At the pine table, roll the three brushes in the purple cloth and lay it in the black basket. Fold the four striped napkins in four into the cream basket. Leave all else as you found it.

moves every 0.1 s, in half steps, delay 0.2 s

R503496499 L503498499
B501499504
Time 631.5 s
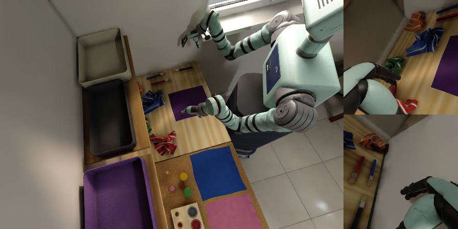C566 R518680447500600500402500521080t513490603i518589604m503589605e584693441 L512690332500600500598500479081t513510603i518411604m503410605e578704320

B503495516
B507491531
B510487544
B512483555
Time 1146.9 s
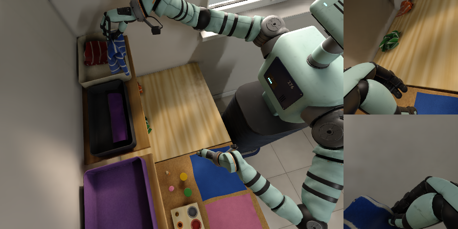C566 R441587361437576484426435482000t512530605i517542606m503544606e523613416 L528705281500600500591500459025t513480604i518442605m503442605e603658220

R503496503
R504496506 B500500501
R504496508 B500499503
R503496510500502500500 B500499504
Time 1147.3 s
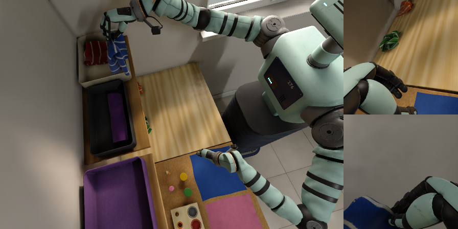C566 R441587361437576484426435482000t512530605i517542606m503544606e523613416 L528705280500600500591500459025t513480604i518442605m503442605e603658220

R504498514 B499499505
R506498515500504500500 B499498507
R507496517 B499498508
R504496520500504500500 B499498509
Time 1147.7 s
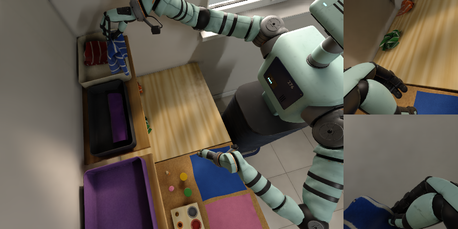C566 R441587361437576484426436482000t512530605i517542606m503544606e523614417 L529705280500600500592500460025t513480604i518442605m503442605e604658220

R503496522500504500500 B499498510
R505496523500504500500 B500497511
R506498525500506500500 B499497512
R505498529500506500500 B499497514
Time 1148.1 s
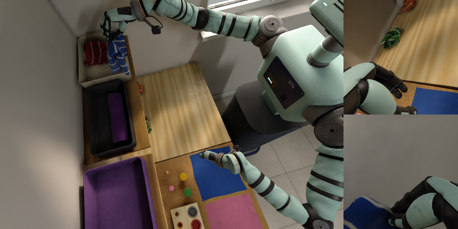C566 R441587361437576484426436482000t512530605i517542606m503544606e522614417 L531705278500600500593500463025t513480604i518442605m503442605e608658220

R506496532500506500500 B499496515
R506496534500506500500 B499496516
R505498535500506500500 B498496516
R507498536500508500500 B498496517
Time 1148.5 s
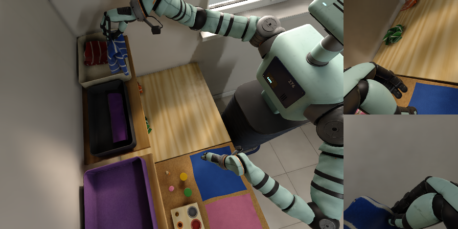C566 R441587361437576485426435482000t512530605i517542606m503544606e520615418 L534705276500600500594500467025t513480604i518442605m503442605e613658222

R508496539500508500500 B499495518
R505496540500508500500 B499495519
R505498540500508500500 B498495520
R507498542500508500500 B498495521
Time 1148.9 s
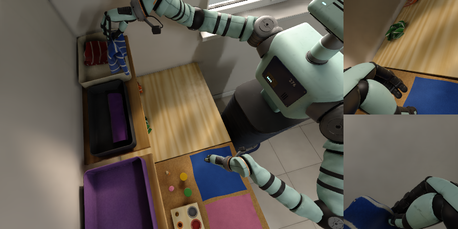C566 R441587362437576485426435482000t512530605i517542606m503544606e517615420 L538705274500600500596500472025t513480604i518442605m503442605e620658223

R509496543500508500500 B499495522
R508496545500510500500 B498495522
R506496544500510500500 B498495522
R507496549500510500500 B498494523
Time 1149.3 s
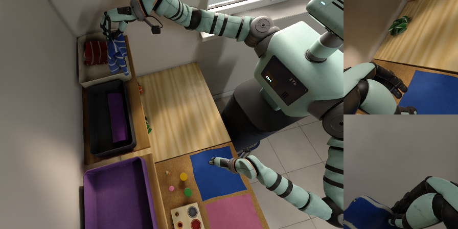C566 R441587362437576484426435482000t512530605i517542606m503544606e514616421 L542705271500600500597500477025t513480604i518442605m503442605e628658226

R507498547500510500500 B498494523
R509498549501510498500 B498494523
R509496549501510498500 B498494524
R507496549500510500500 B498494525
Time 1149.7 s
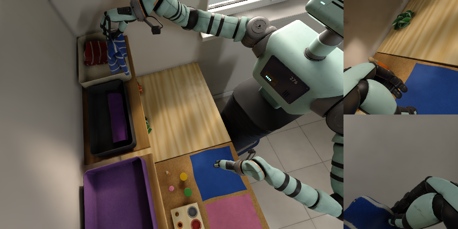C566 R441587362437576484426435482000t512530605i517542606m503544606e511617422 L549705268500600500599500485025t513480604i518442605m503442605e637658229

R509498549500510500500e513496536 B498494524
R509496549500510500500 B498494524
R509496549500510500500 B499494525
R507498549500510500500 B499494524
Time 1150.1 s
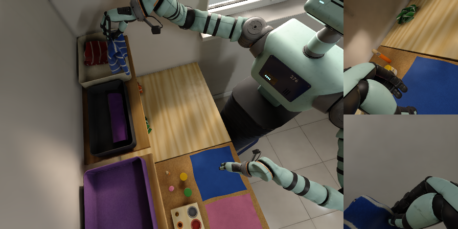C566 R441587362437576484426435482000t512530605i517542606m503544606e508617424 L555705265500600500600500492025t513480604i518442605m503442605e646658233

R505498548500510500500 L500498500 B498494524
R507498549501510498500 B498494524
R510494550501510498500 B498494524
R509494547500510500500 B498495524
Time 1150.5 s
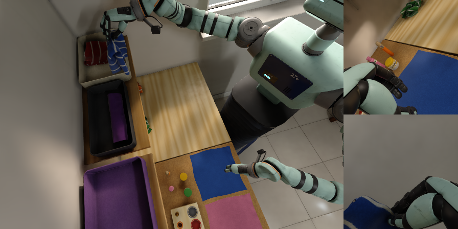C566 R440587362437576484426435482000t512530605i517542606m503544606e505616426 L561705263500600500600500500025t513480604i518442605m503442605e654658238

R507498547500510500500 B498495523
R508496545502508501500 B498494522
R509496543502508501500 B498494522
R506498544500510500500 B498495521
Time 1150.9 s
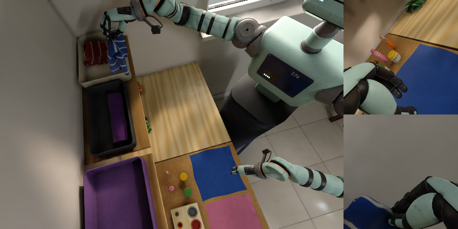C566 R441587362437576484426435483000t512530605i517542606m503544606e502615428 L568705262500600500600500507025t513480604i518442605m503442605e662658244

R507498542500510500500 B499495521
R507496541500508500500 B499495520
R506496538501508498500 B498495519
R506496538501508498500 B498496518
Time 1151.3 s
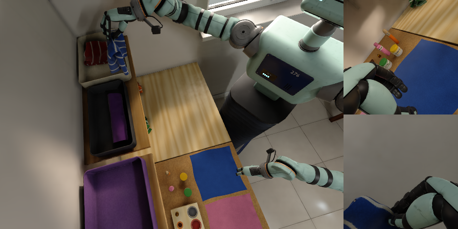C566 R441587362437576485426435482000t512530605i517542606m503544606e500613430 L574705261500600500599500514025t513480604i518442605m503442605e669658249

R508496539500506500500 B499496518
R507496534500506500500 B499496517
R506496532500508500500 B499496516
R504498531500506500500e526476530 B499496515
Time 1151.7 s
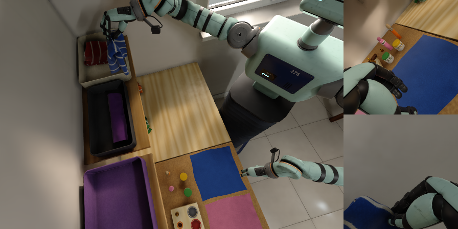C566 R441587362437576484426435482000t512530605i517542606m503544606e500610433 L579705260500600500598500519025t513480604i518442605m503442605e675658254

R506498527500506500500e528472531 B499497514
R506496525500506500500e519486524 B499497512
R509494524500504500500e512494515 B499497511
R505498523500504500500e502510507 B499497510
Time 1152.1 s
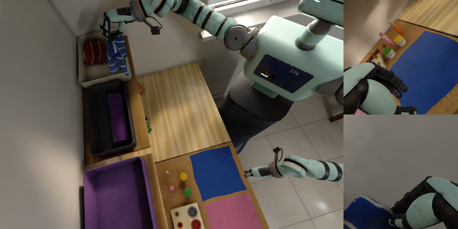C566 R440587361437576485426435482000t512530605i517542606m503544606e501605435 L583705260500600500597500524025t513480604i518442605m503442605e679658258

R504498520500504500500 B499498509
R502498518 B499498508
R506496515500504500500 B499498507
R506496513 B499499506
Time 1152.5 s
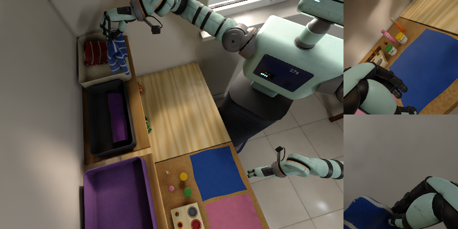C566 R441587361437576484426435482000t512530605i517542606m503544606e499607435 L586705260500600500596500527025t513480604i518442605m503442605e682658261

R505496510502502501500 B500499504
R504496506 B500499503
R503498503
hold
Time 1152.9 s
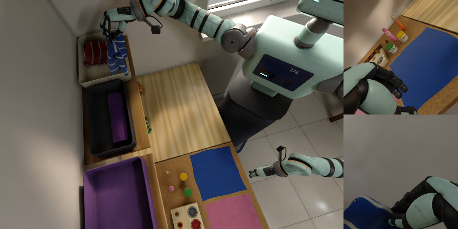C566 R441587362437576484426435482000t512530605i517542606m503544606e497610433 L587705260500600500596500529025t513480604i518442605m503442605e683658263

hold
hold
hold
hold
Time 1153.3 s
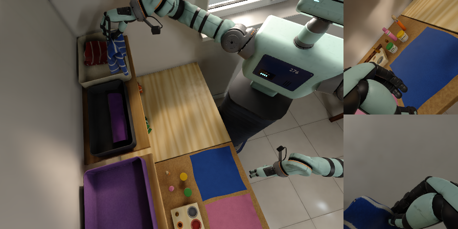C566 R441587361437576485426435482000t512530605i517542606m503544606e496610433 L588705260500600500596500529025t513480604i518442605m503442605e684658263

hold
hold
hold
hold
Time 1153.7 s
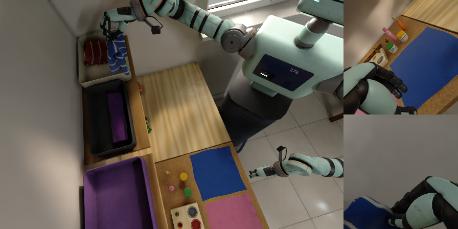C566 R441587361437576485426435482000t512530605i517542606m503544606e496610433 L588705260500600500596500529025t513480604i518442605m503442605e684658263

hold
hold
hold
hold
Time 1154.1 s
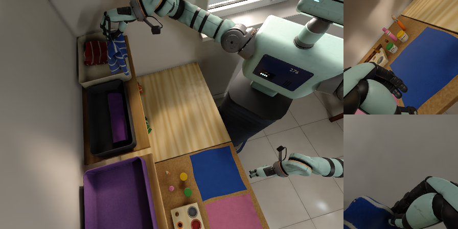C566 R441587361437576485426435482000t512530605i517542606m503544606e497610433 L588705260500600500596500529025t513480604i518442605m503442605e684658263

hold
hold
hold
hold
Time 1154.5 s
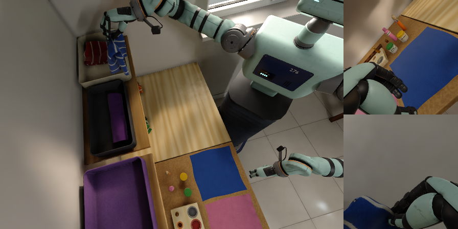C566 R441587361437576485426435482000t512530605i517542606m503544606e497610433 L588705260500600500596500529025t513480604i518442605m503442605e684658263

hold
hold
hold
hold
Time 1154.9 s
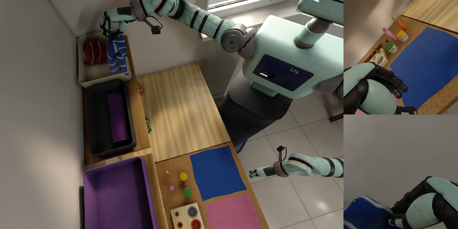C566 R441587361437576485426435482000t512530605i517542606m503544606e497610433 L588705260500600500596500529025t513480604i518442605m503442605e684658263

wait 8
R522504516503500491500
R542512531504502482500
R549514536505504479500
R547516535506502477500
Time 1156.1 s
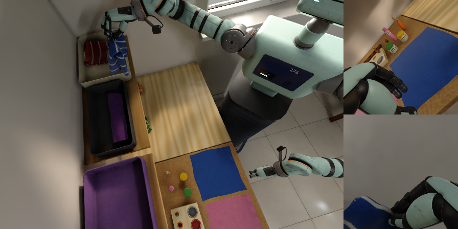C566 R443588363440578485424438481000t512530605i517542606m503544606e496611433 L588705260500600500596500529025t513480604i518442605m503442605e684658263

R535524529505502480500
R519534524506502483500
R514538522506500483500
R514538522503500484500
